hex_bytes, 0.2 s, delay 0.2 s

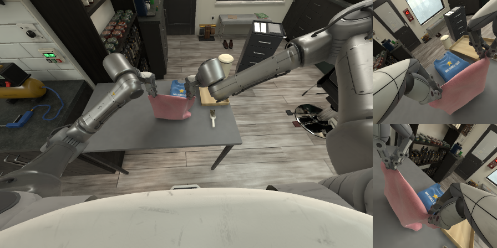R 18 469 474, -8 100 -3, -34 0 94, 0, tips 17 41 135, 25 56 136, 6 56 136, -11 52 132. L -164 449 471, 9 100 -2, -19 0 -98, 0, tips 17 -42 135, 25 -50 134, 7 -55 137, -11 -51 132. Base. Camera 682, 0 84 54, 100 0 0

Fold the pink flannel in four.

861764885800800800FFF8008008008008008008008008008008008007E28C08AB800800800FFB800800800800800800800800800800800800800800800
